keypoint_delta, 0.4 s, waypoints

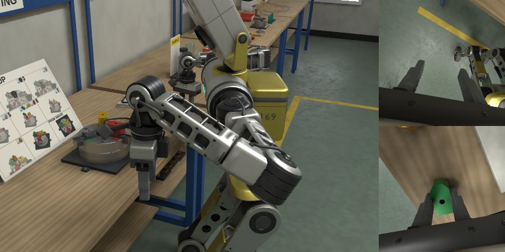R 4 697 1655, 0 100 0, -85 0 53, 30. L -78 504 768, 0 100 0, 10 0 100, 62. Base. Camera 725, 1 43 90, 100 -2 0

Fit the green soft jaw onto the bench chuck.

R489445488478500517526500482 L500500500 B500500500
